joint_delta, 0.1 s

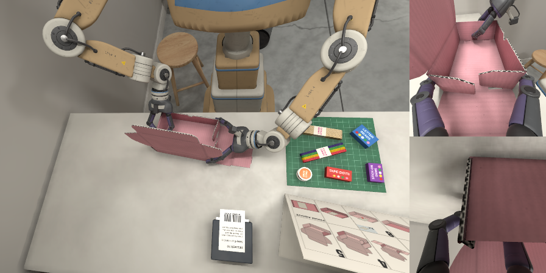R joints 79 36 -137 118 -19 -73 61, 393 -282 829, 68 -10 -72, 15 99 0, 10, tips 0 -19 144, 0 8 142. L joints 62 1 -112 40 -7 45 144, 412 -79 839, -13 -88 -45, -99 14 0, 126, tips 0 80 143, 0 -83 140. Torso joints 552. Base. Camera 659 20 1573, -33 -16 -93, -8 99 -15

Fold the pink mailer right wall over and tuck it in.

R535373402477369449769496t500502499i500499499 L499495497490500510498500t500488505i500523508
